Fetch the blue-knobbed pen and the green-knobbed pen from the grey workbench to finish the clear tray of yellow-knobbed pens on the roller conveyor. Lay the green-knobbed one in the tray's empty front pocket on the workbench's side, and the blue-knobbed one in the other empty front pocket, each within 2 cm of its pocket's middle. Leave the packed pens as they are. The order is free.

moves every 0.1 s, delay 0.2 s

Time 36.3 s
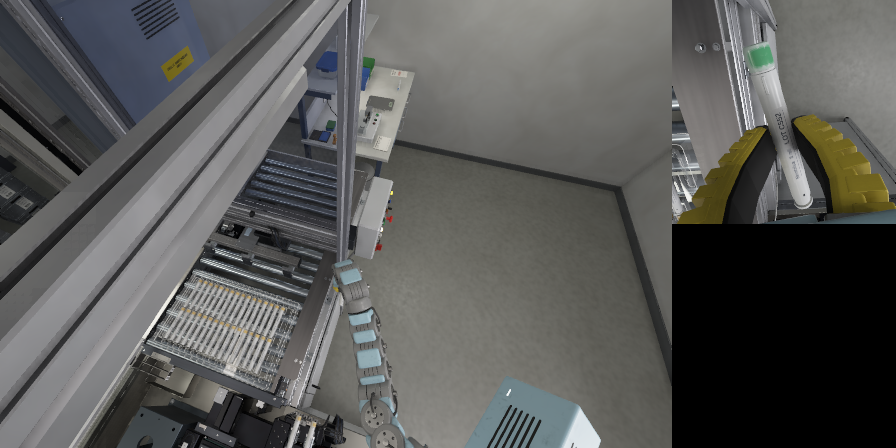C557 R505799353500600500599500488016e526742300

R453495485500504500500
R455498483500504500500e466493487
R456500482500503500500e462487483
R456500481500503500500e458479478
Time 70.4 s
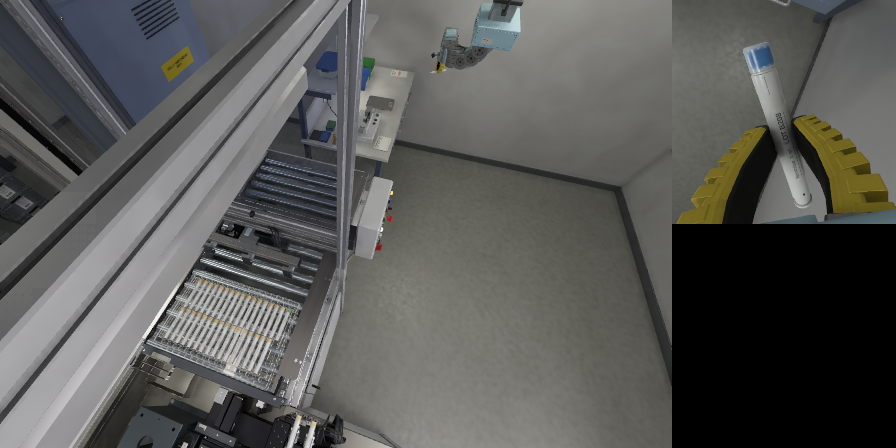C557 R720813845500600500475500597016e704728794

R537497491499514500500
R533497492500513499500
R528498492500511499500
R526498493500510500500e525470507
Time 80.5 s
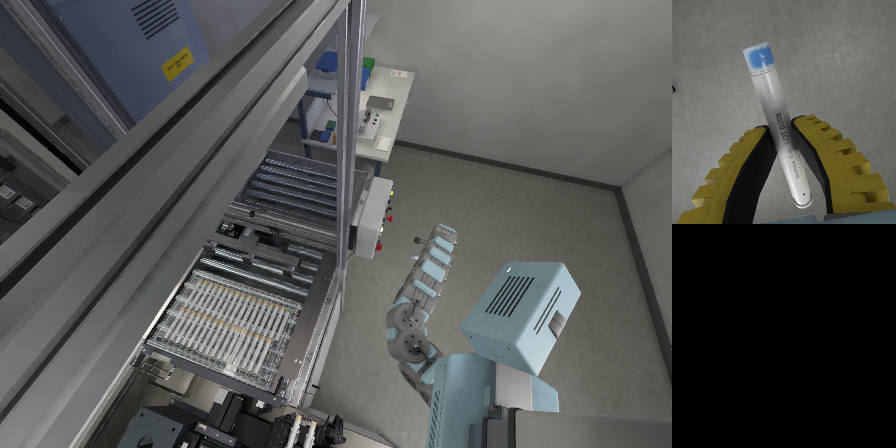C557 R613811394500600500521500598016e588716352

B454499500
B461500501
B469500501
B476499500
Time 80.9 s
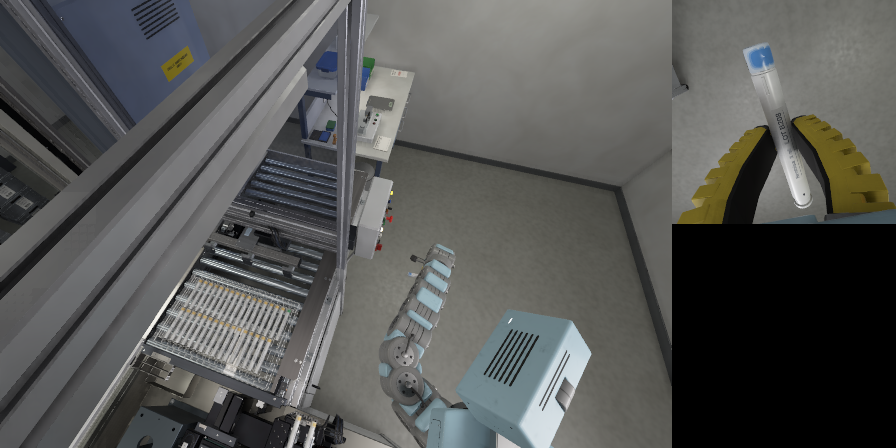C557 R606811371500600500521500598016e581716329

B483500499
B492500500
hold
hold
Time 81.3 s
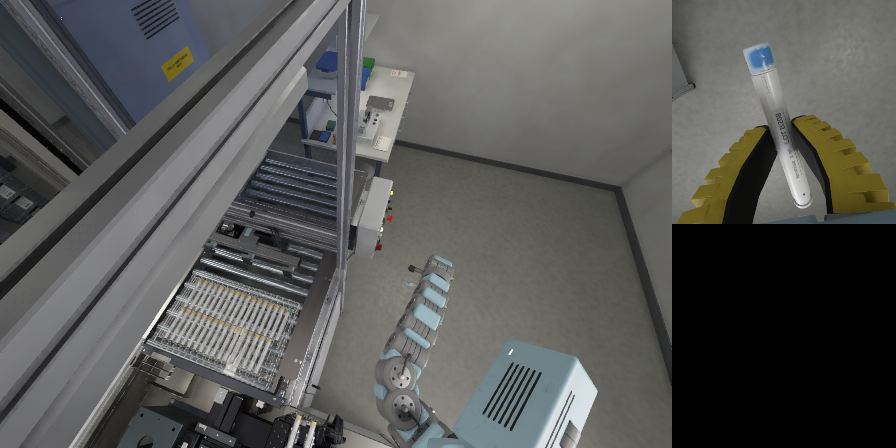C557 R603811360500600500521500598016e577716319

hold
hold
R490500502500502500500
R478500504500505500500e487496502
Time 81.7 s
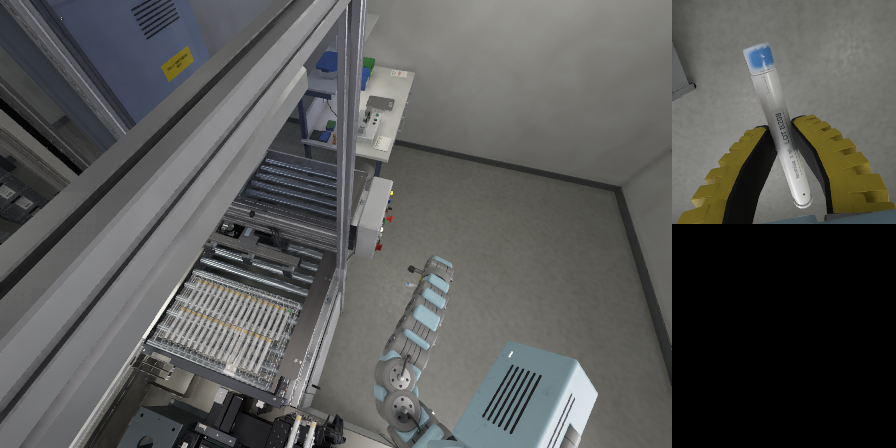C557 R603811360500600500520500598016e577716318

R464501506500508500500e478495502
R454501507500511500500e470497502
R451501507500511500500
R452500507500511500500
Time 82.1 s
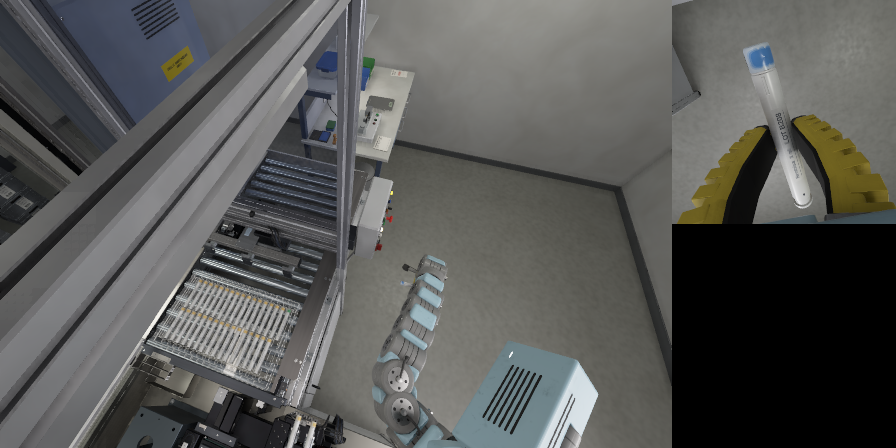C557 R594811362500600500527500596016e572715319

R453499506500512501500
R452499505501512501500
R452500503500511500500
R452500500500511500500
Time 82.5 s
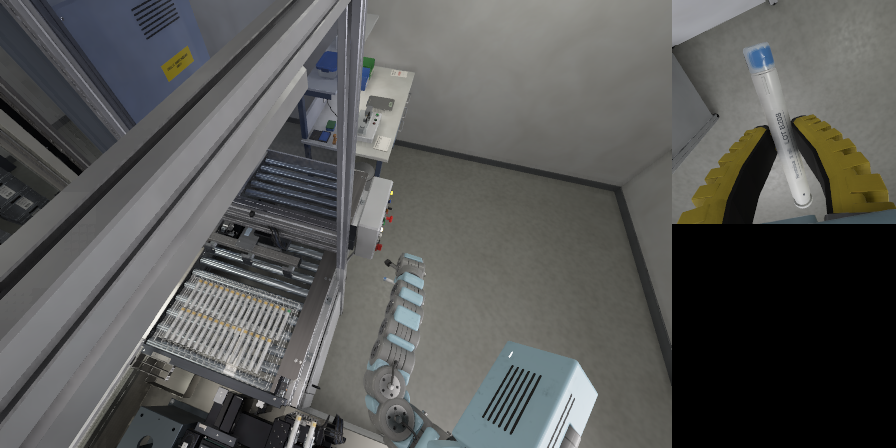C557 R572811365500600500544500590016e557715319

R452500498500512500500
R452500495500512500500
R452500494500511500500
R452500493500511500500
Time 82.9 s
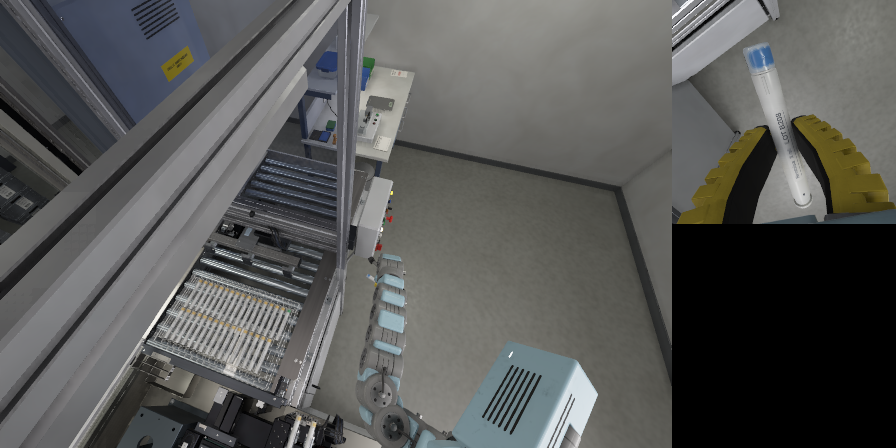C557 R551811365500600500559500580016e542715317

R452500491500511501500e467505487
R453500489500511501500e468505486
R454501486500512500500e469501486
R453500486500512500500
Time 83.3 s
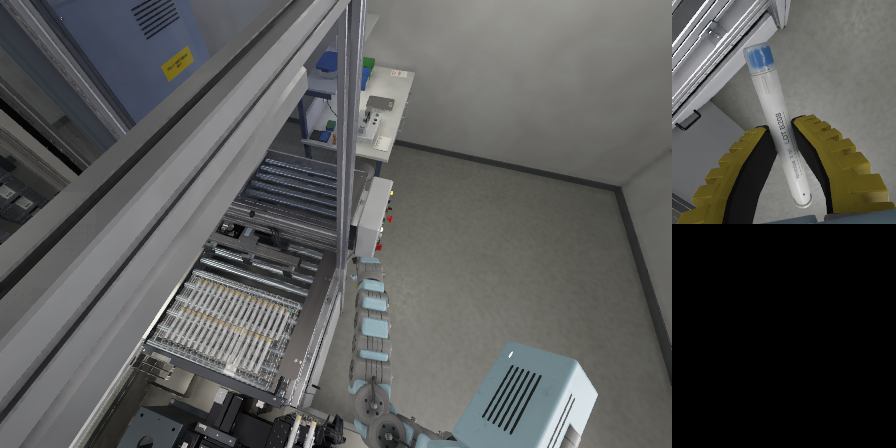C557 R530811362500600500572500569016e527717313

R454500484500511500500
R455500482500511500500
R456500480499511500500
R456500479499511500500
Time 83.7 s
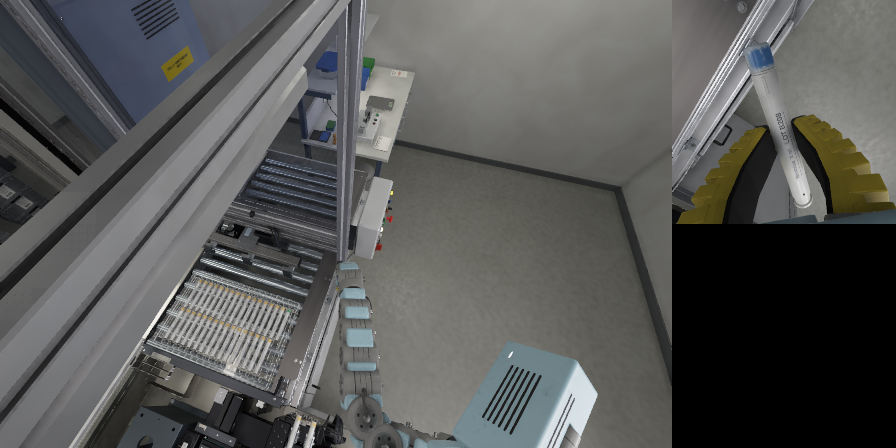C557 R507811354500600500585500553016e510717304

R457500478500511500500
R457500476500511500500
R458499474500512500500
R458499473500512500500
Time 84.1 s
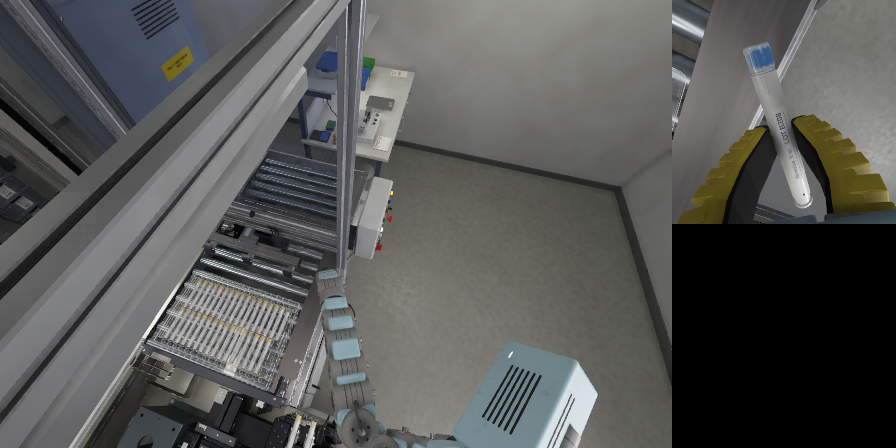C557 R490811346500600500592500540016e501717298

R459500472500511500500
R460500471500511500500
R461499470500511501500
R463499469500511501500e479502473
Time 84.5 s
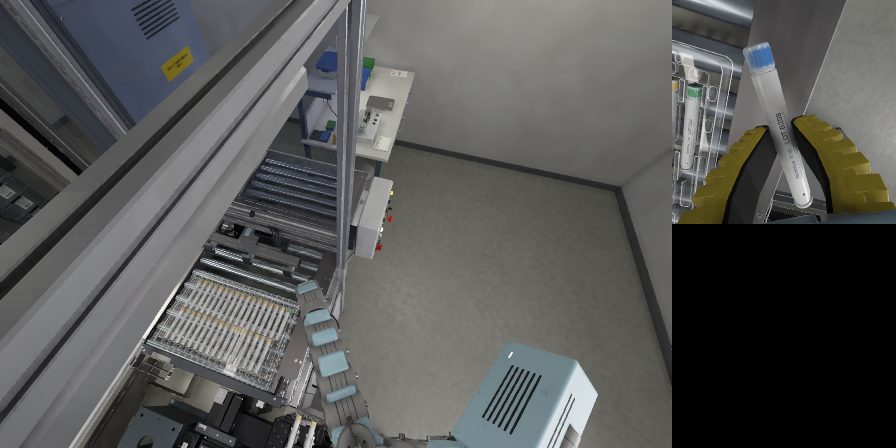C557 R471811334500600500597500523016e489717288

R464499468500511500500
R465500466500511500500
R465500465500511501500
R467502463500511501500
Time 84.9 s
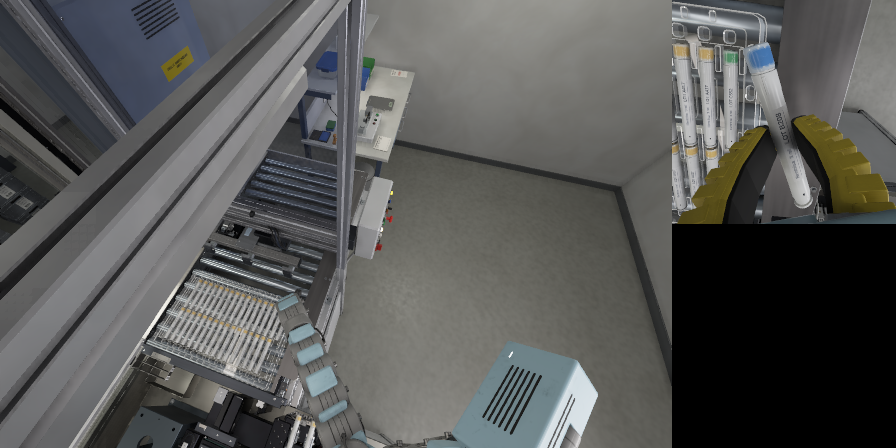C557 R455811320500600500600500506016e479718276

R470503462500512501500
R472504461500511502500e486494477
R472505461500511503500e487493478
R472505461500510503500e487499475
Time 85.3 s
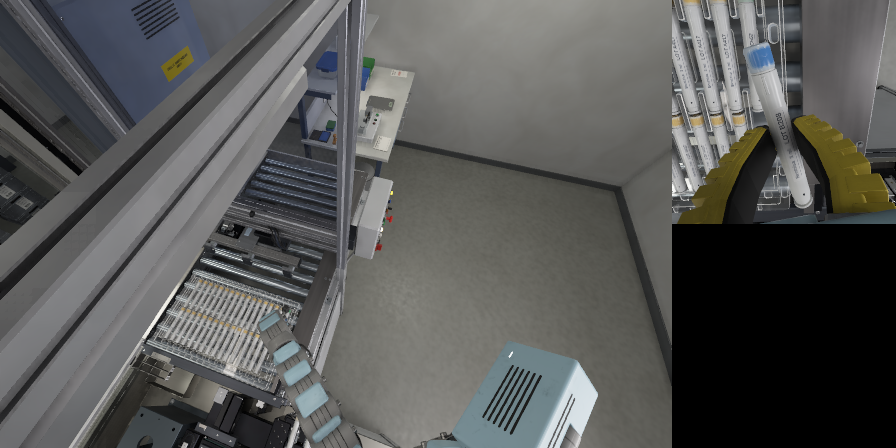C557 R441811304499600500599501488016e471718264

R478505469501508502500e489496482
R485504477500506502500e493494491
R492501488e497495498
Re500499501
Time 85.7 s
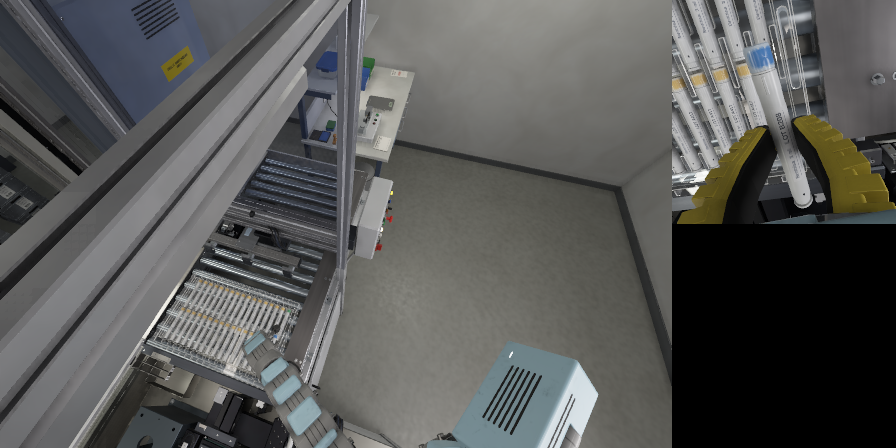C557 R429814288496600502596504473016e466716254

R501500502500501500500
hold
hold
R500500500
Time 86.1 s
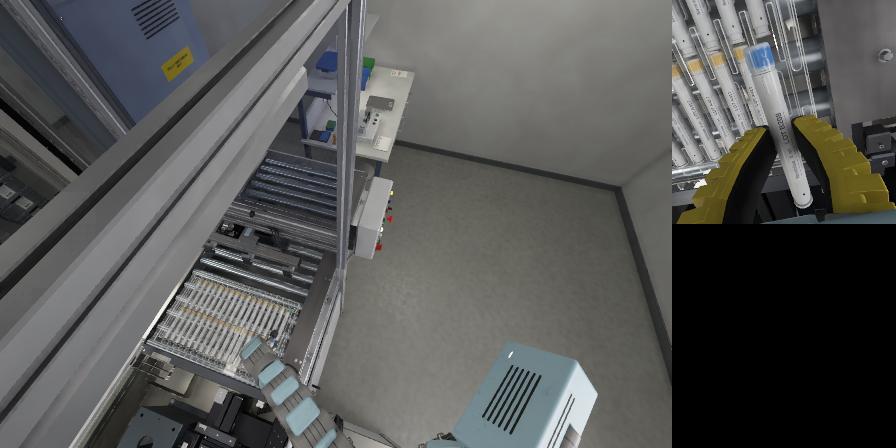C557 R427814285495600501595505470016e465715254

hold
hold
R500499501
hold
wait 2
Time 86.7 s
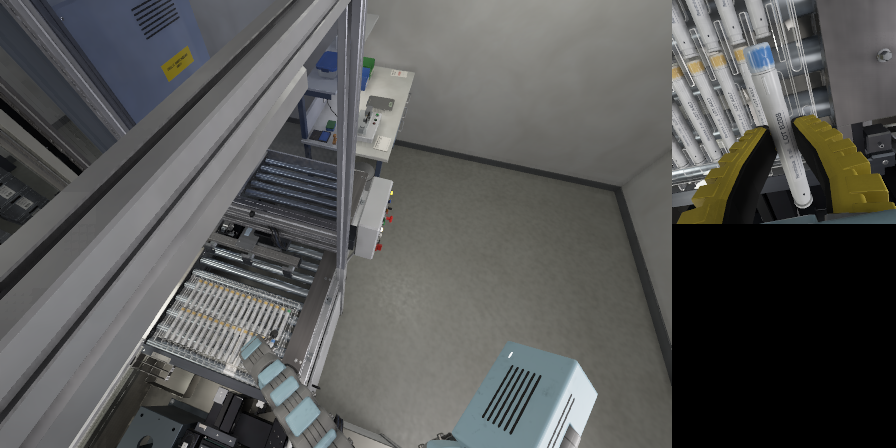C557 R427814285495600501595505470016e465715254

R499504501
R498509502501500502500
R498513503501500503500
R497515502501500503500
R497516503501499504500
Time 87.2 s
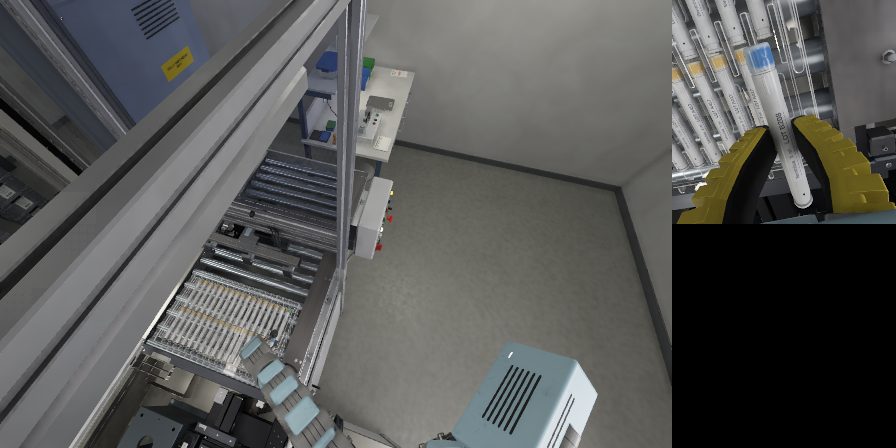C557 R427816286494600502595506470016e465716254

R498517502501500504500
R499517500501500503500
R499517499501500503500
R500514500
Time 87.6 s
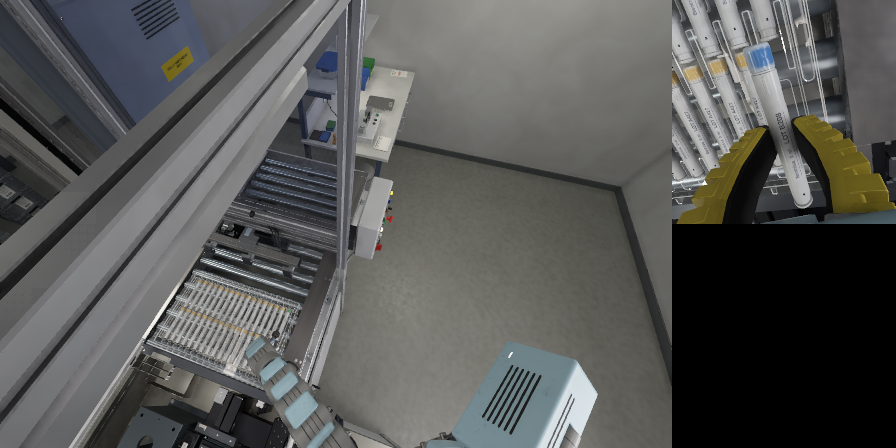C557 R426823287490599503595511470016e464721256

R501510501
hold
hold
hold
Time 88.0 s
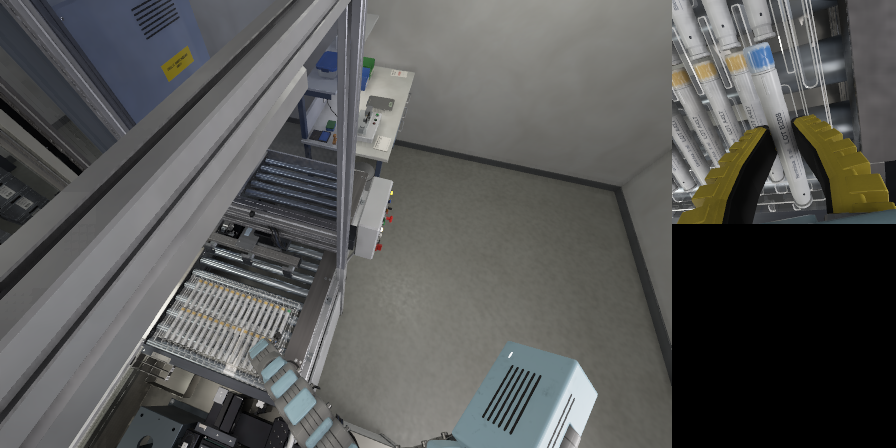C557 R426830287488599504595513470016e464725257

hold
R500501500
R500502500
R500503500
R500504501
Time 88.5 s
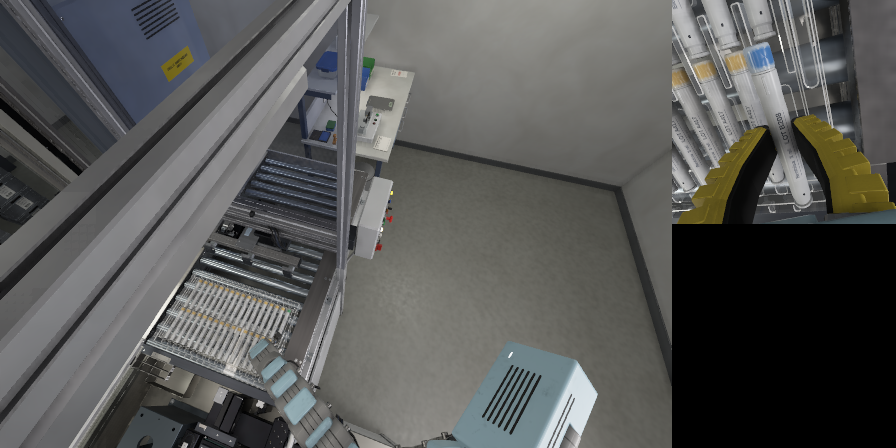C557 R426830287487599504595513471016e464725257

R500504501
R500503501
R499501500
R499501500
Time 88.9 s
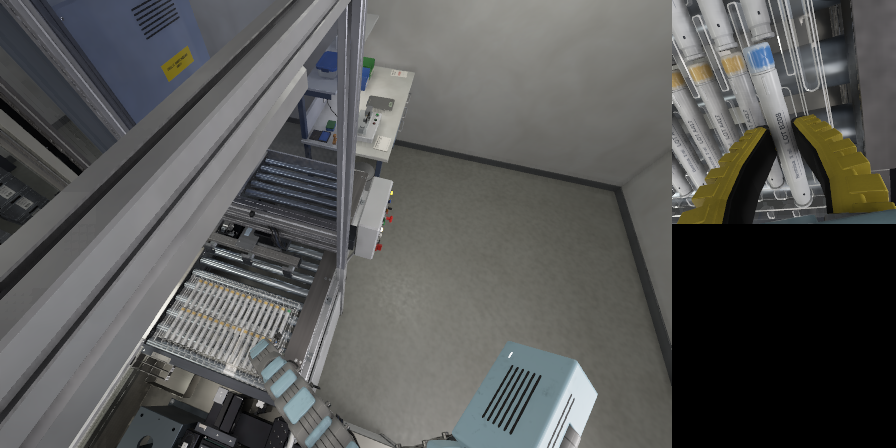C557 R426832287488599504595513470016e464727258

R499501499
R500501500
R499501500
hold
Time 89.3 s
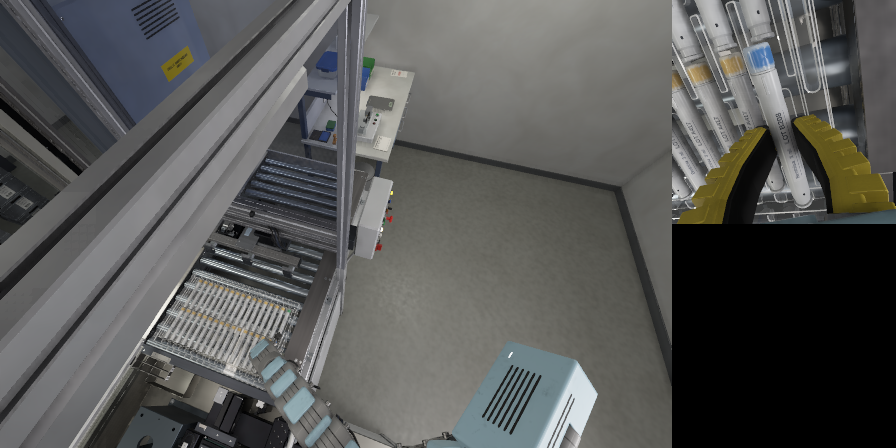C557 R426833287487599504595513470016e464727258

R500500500
hold
hold
hold
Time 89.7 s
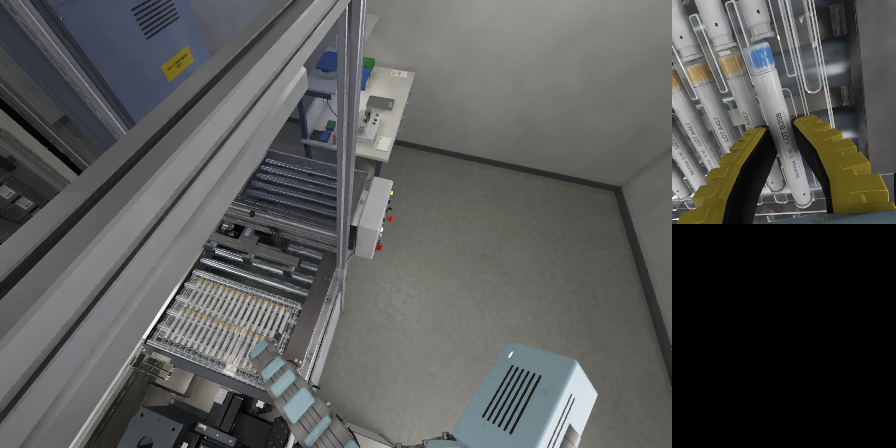C557 R426833287487599504595513470016e464727258

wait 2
R500500500500500500514
hold
R500500500500500500497
hold
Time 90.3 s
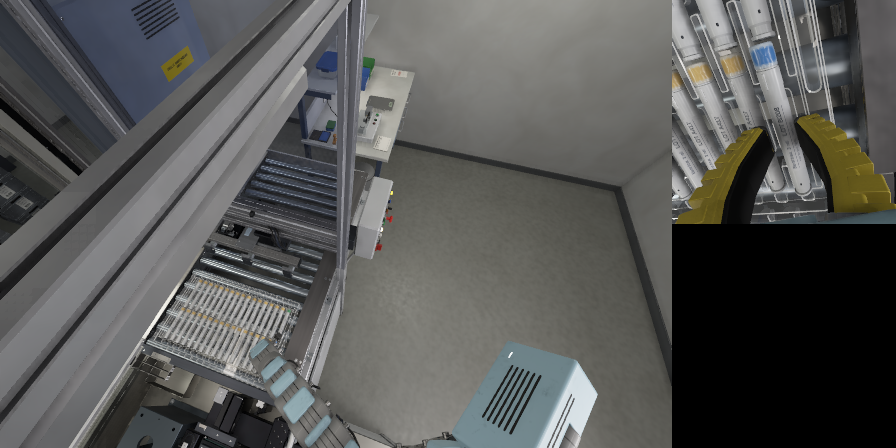C557 R425832287487599504595513470028e464727258

hold
R500500500
hold
hold
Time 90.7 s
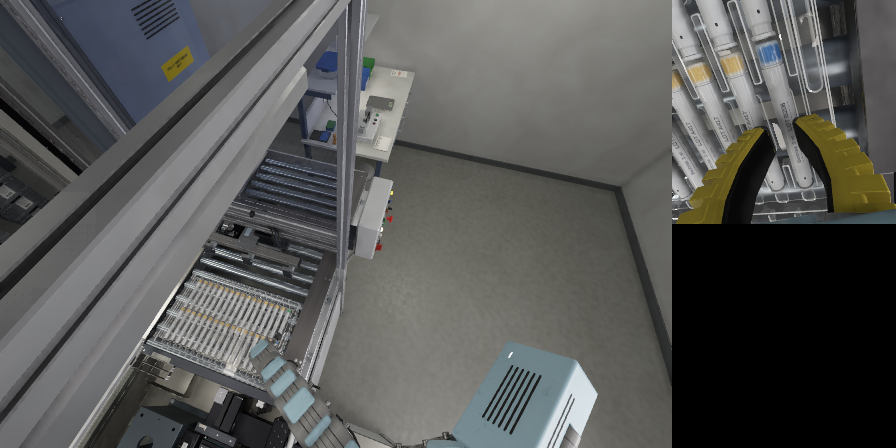C557 R426833287487599504595513470020e464727258

hold
R500500500500500500503
hold
hold
hold
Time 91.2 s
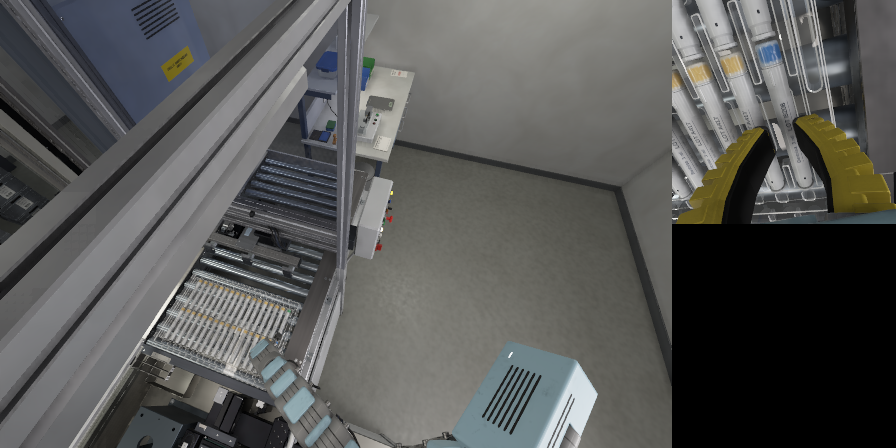C557 R425833287487599504595513470024e464727258

hold
R500495500
R500488500
R500480500
R501476500500500500540
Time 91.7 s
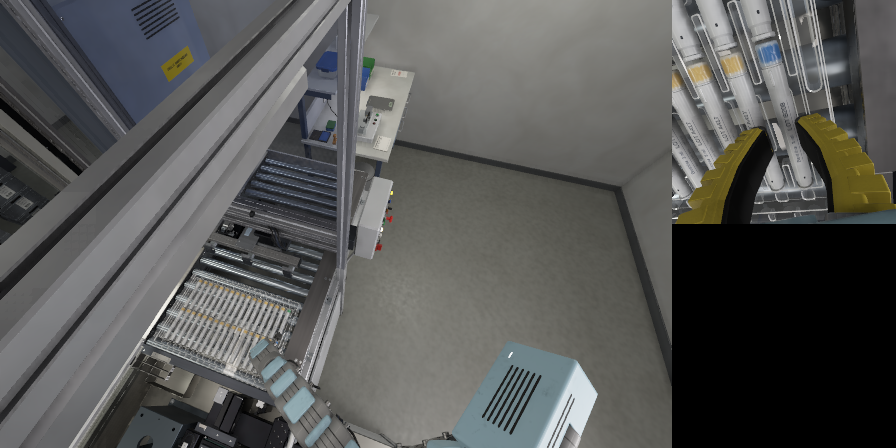C557 R426832287487599504595513470024e464727258

R500474500500500500540
R500476500500500500540
R501486500500500499540e502488500
R501496500500500499532
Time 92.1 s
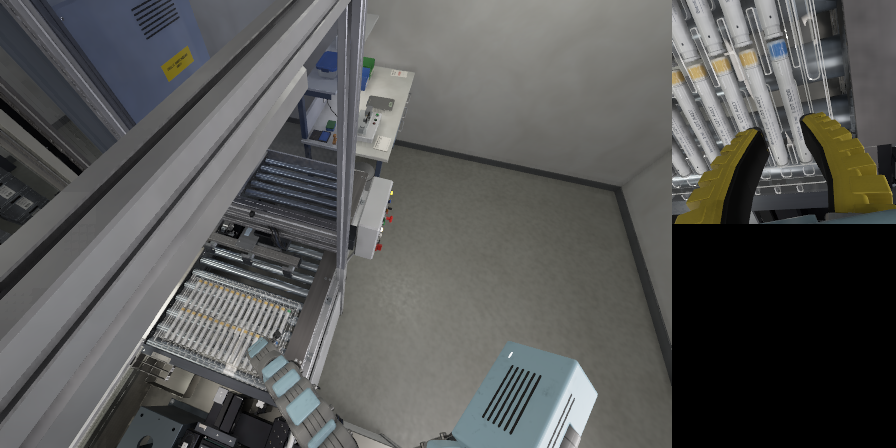C557 R425821287486599504594515471041e466718257

R500499500
hold
hold
hold
